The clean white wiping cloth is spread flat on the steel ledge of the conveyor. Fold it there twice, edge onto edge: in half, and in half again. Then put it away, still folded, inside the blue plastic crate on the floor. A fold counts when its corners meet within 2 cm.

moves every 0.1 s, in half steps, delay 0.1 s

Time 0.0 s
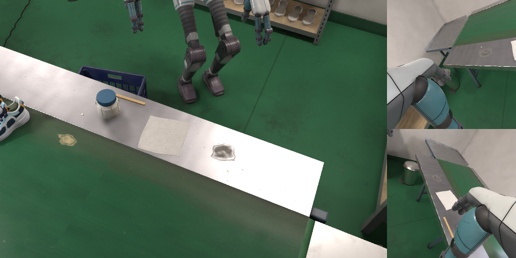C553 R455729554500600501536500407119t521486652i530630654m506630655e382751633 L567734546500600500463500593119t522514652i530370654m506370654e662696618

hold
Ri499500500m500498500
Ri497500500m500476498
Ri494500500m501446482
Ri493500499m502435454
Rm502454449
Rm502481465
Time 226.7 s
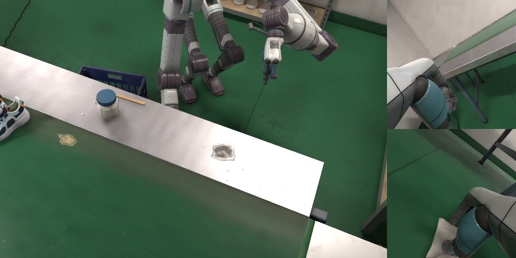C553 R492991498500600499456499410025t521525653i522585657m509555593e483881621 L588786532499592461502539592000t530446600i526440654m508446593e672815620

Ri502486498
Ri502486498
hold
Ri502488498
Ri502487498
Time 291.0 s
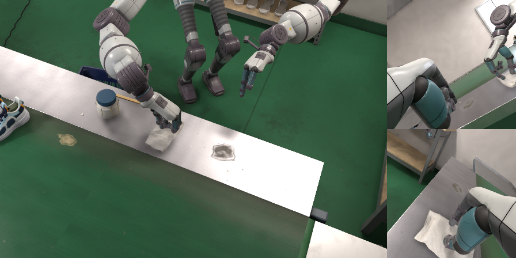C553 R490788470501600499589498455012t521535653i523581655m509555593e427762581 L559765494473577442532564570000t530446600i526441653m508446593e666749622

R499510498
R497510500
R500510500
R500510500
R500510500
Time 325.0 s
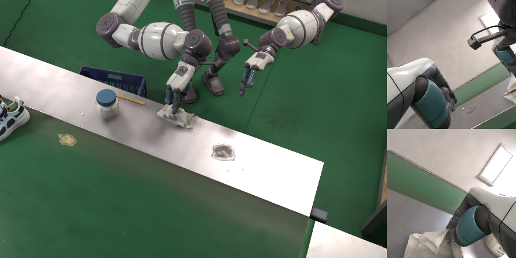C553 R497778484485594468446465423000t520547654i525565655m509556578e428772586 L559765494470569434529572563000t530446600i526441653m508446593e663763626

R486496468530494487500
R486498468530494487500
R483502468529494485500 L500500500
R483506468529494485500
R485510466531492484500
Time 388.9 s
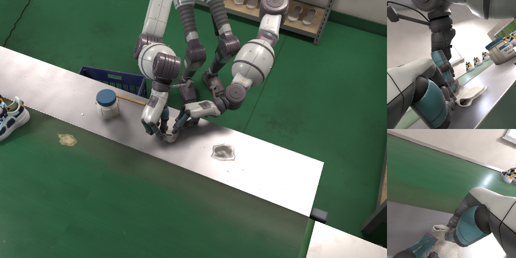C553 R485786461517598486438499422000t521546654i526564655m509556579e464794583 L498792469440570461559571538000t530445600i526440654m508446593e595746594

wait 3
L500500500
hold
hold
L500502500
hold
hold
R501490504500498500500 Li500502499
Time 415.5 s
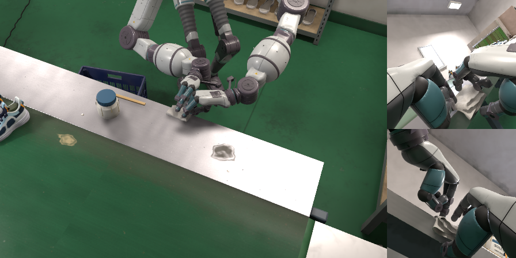C553 R502796498462544418482410460036t521519653i522597655m509554592e442820630 L507792487436573477569568525000t530446600i526440654m508446593e616747597

R500496503
R500496503t500505500i501494500
R501494502t500504500i501493500
R501494502t500504500i501494500
R501494502t500504500i501494500
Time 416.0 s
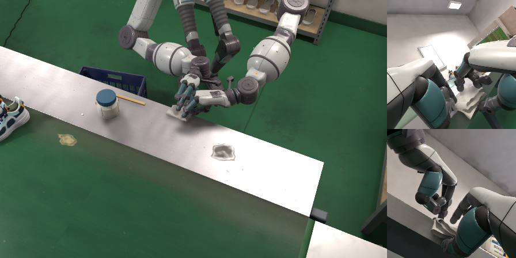C553 R502795499464543418482410461023t521527653i523587655m509554592e441819630 L507792487436573477569568525000t530446600i526440654m508446593e616747597

R502496503t500504500i501494500
R502496503t500505500i500494500
R500496503t500505500i500494500
R500494503t500505500i501494500
R501494502t500505500i501494500
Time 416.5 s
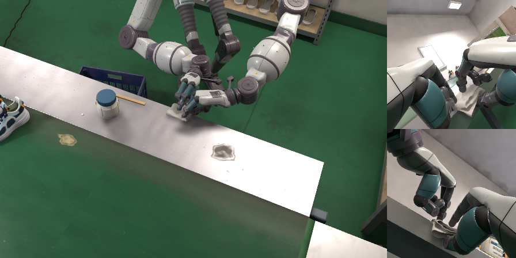C553 R502793500464543418482410461010t522535654i524577655m509554592e441820630 L507792487436573477569568525000t530446600i526440654m508446593e616747597

R501498502t500505500i501494500
R501500502t499505500i500494500
R501500502t499506500i500494500
R501500502t500506500i501494500
Rt500506500i501493499
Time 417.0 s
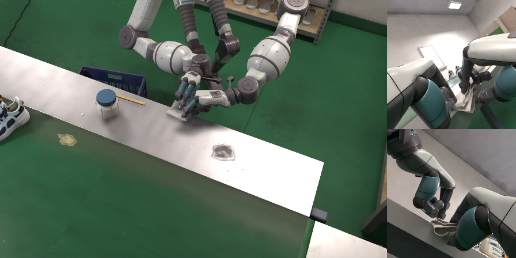C553 R503793500464543418482410461000t521543654i524568656m509554592e441820630 L507792487436573477569568525000t530446600i526440654m508446593e616747597

Rt500506499i501493498
Rt500507499
Rt500503499i500497499 Li500502499
Rt501507498i501493498m500500499
Rt501511496i502488496m500500496
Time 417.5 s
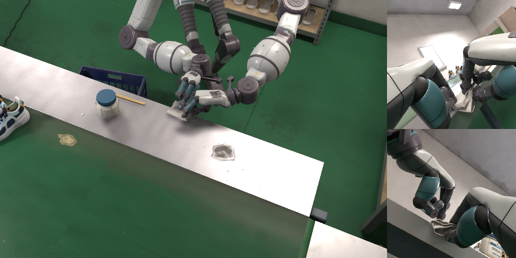C553 R503793500463543418482410461000t521545654i525567656m509554592e441820630 L507792487436573477569568525000t530445600i526441653m508446593e616747597

Rt502514496i503485495
Rm500500496 Li500502499
Rm500500496
R500502500t501513496m500500496 Li501503499
Rm500500496 Li501503499
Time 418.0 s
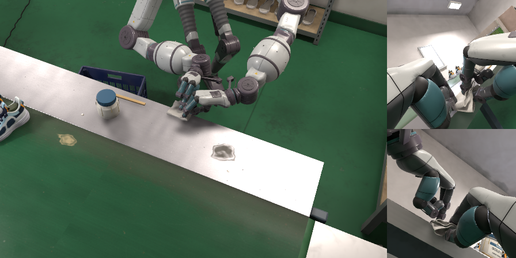C553 R503793500463543418482410461000t522546654i526567656m509554585e441820630 L507792487436573477569568525000t530445600i526442653m508446593e615747597

Rm500500496
Rm500500496 Li500502499
Rm500500497 Li500502499
Rm500501497 Li500504499
L502490499i501505498
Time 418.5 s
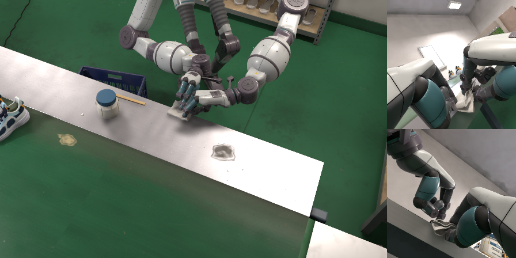C553 R503793500463543418482410461000t522546654i526567656m509554580e441820630 L507792487436573477569568525000t530445600i526443652m508446593e616747597

Rm500501499 L506468498
L521450494500498500500i500501499
L547444492500492500500i499499500
L568450494500488500500i499498501
L580458497500484500500
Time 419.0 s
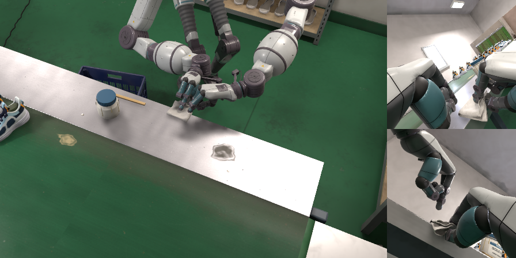C553 R503793500464543418482410461000t522546654i526567656m509556579e441820631 L516780486438573473568568529000t530447600i526442653m508446593e626739598

R500492500503502498500 L581466504500482500500i500498501
R499474498507504492500e511500484 L580466510501480502500i500499500
R499458496509506488500e519500476 L582466513500478500500
R498448494514506485500e530502470 L584466515500476500500
R497448492520506483500e541502464 L582470519502474499500i500501500
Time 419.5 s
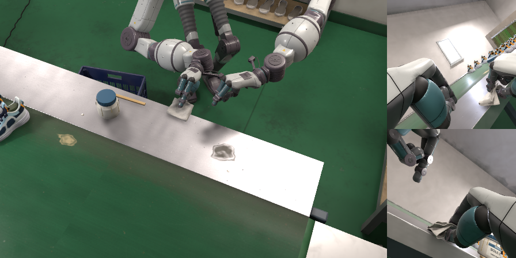C553 R502786500465552422473415455000t522546654i526567656m509556579e445820626 L539770488444573461560568542000t530445600i526440653m508446593e651731608

R493448490523508480500e546498455 L580474523502474499500i500500501
R492452489524508479500 L575478523502474499500
R493458488526506481500 L568484524503474498500
R496470491520504487500 L549490518503482498500
R496486495511502494500 L520496507500492497500
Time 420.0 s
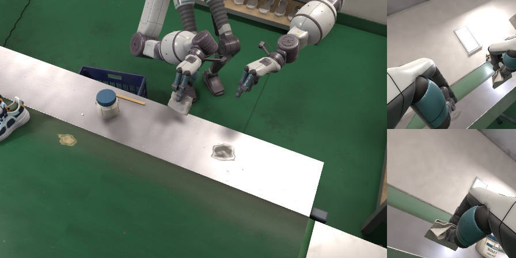C553 R501775497471572437458432441000t522546654i526566656m509556579e457818614 L558765493455575451550566556000t530445600i526440654m508446593e667721619

hold
R499500498
hold
R501498502 L501498502
hold
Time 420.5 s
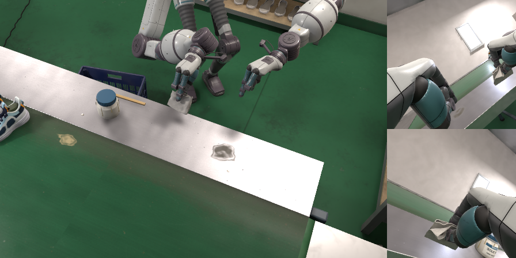C553 R501774497472574438457433440000t522546654i526566656m509556579e458818613 L559765493457575451550566556000t530446600i526440654m508446593e668720619

R498498501 L498498501
hold
hold
hold
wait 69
R493500518500492500500 L515496526
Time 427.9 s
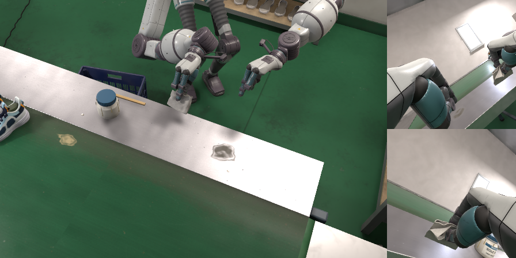C553 R500774497472573438457433440000t522546654i526566656m509556579e458818613 L559765494456575451550566556000t530446600i526440654m508446593e668719619

R485500534498482501500e439500539 L529490555
R477498552498472501500e406492561 L536484571
R470500563500466503500e388486577 L535486569
R465504564500464503500e378476587 L530490560
R465508564500464503500e378466597 L523494548501502502500
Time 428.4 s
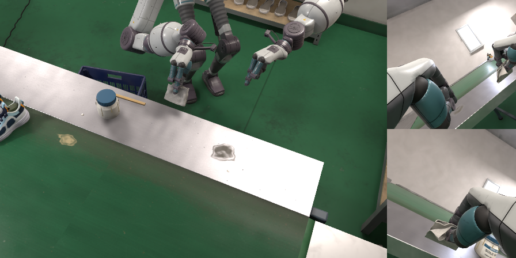C553 R495774509484572433473432432000t522546654i526566656m509556579e433815630 L567762509457575450550566556000t530446600i526440654m508446593e681717632

R464508565500462503500e406476614 L515496526
R461508565501462502500e435490627
R460510560501466502500e451492625
R461512555500470503500e447476615 L499500498
R461512552498472501500
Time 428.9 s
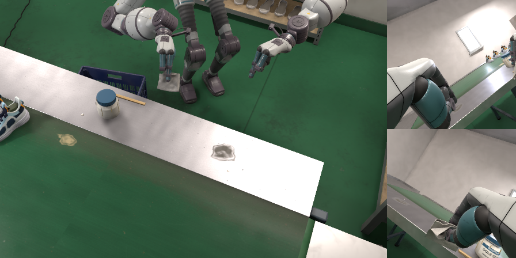C553 R486777526505572431498431427000t522546654i526566656m509556579e414810662 L569761513456575451550566556000t530446600i526440654m508446593e683717635

R462512549498472501500
R463512548498474501500
R465514544500476503500
R466516541501478502500
R465518539500478500500
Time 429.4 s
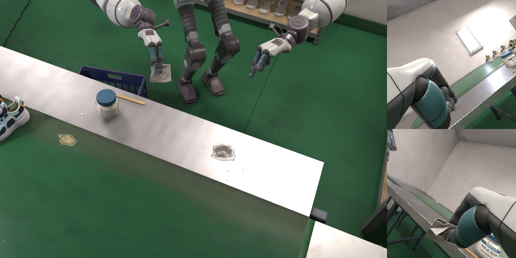C553 R476780540520572434517431430000t522546654i526566656m509556579e395788686 L569761513456575451550566556000t530446600i526440654m508446593e683716635

R463520541498480501500
R460522540498482501500
R460522540501482502500
R454528542501484502500
R444538545498488501500
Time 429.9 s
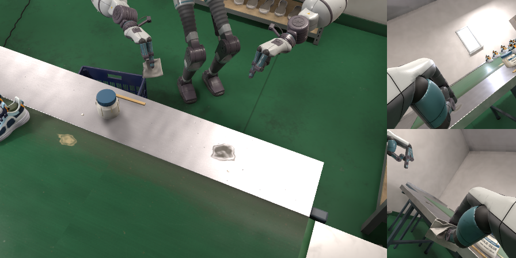C553 R467785550530572437529431434000t522546654i526566656m509556579e384765699 L569761513456575451550566556000t530446600i526440654m508446593e683716635

R438548547498492501500
R437558543498496501500
R437568533
R439574526
R443576521500502500500
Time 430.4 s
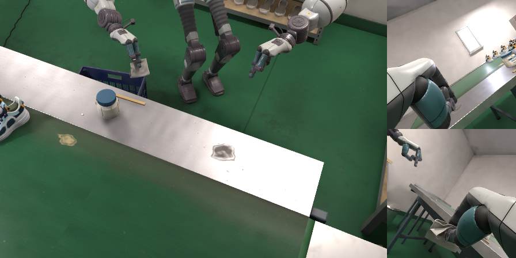C553 R449800563533571438534430438000t522546654i526566656m509556579e382745711 L569761513456575451550566556000t530446600i526440654m508446593e683716635

R446578518
R448580514498502501500
R450580510498504501500
R452582509500504500500
R450582507500504500500
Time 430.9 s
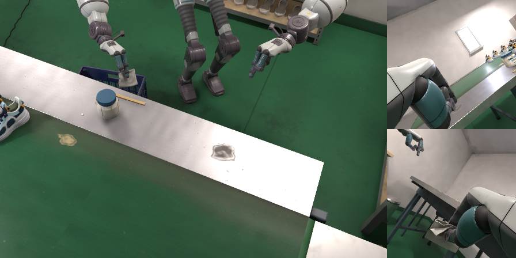C553 R435822567532570436532428438000t522546654i526566656m509556579e384751712 L569761513456575451550566556000t530446600i526440654m508446593e683716635

R452584506500506500500
R452584503500508500500
R454582502500508500500
R453582501500508500500
R454584499500508500500
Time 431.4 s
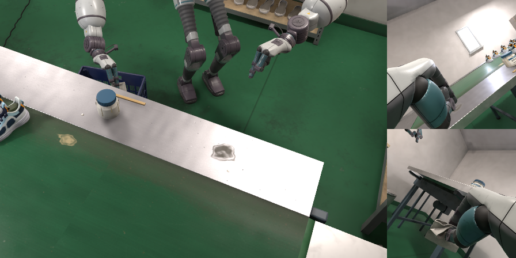C553 R423842568529569434529427438000t522546654i526566656m509556579e386761711 L569761513456575451550566556000t530446600i526440654m508446593e683716635

R456584498500508500500
R456584495500510500500
R457584493500512500500
R458584494500512500500
R458584494500512500500
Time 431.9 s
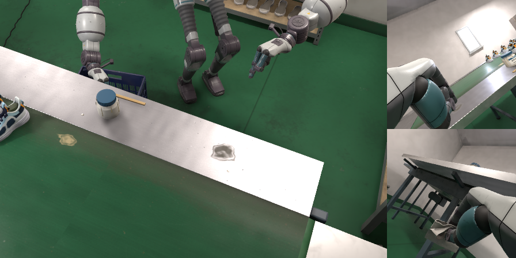C553 R411866567525568431523426436000t522546654i526566656m509556579e392777705 L569761513456575451550566556000t530446600i526440654m508446593e683716635

R461578492500512500500
R467568490500512500500
R477548492500510500500
R489522498
hold
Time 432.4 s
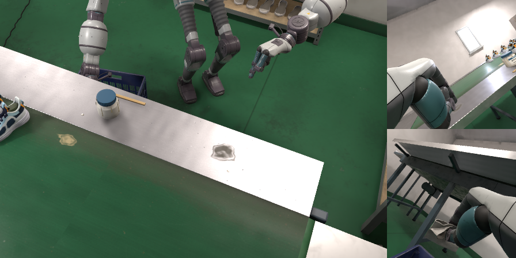C553 R402885565519567428516425435000t522546654i526566656m509556579e400791698 L569761513456575451550566556000t530446600i526440654m508446593e683716635

hold
hold
hold
hold
R499502498 L502502499
hold
